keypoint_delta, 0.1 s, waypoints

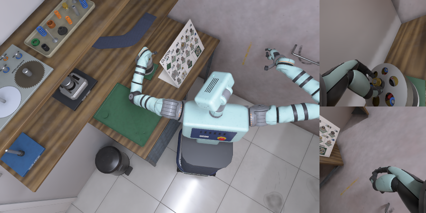R 565 1189 735, 1 97 26, 3 -26 97, 0, tips 28 65 80, 24 92 102, 4 34 54. L -237 1367 895, 1 100 0, 54 -1 -84, 14, tips 13 -21 104, 13 -58 105, 6 -36 63. Base. Camera 2351, -8 93 35, 100 8 0

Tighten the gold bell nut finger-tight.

R501500500498499500498499500t500500500i500500500m500500500 L500499500504500513493499490t500500500i500501500m500500500 B500500500
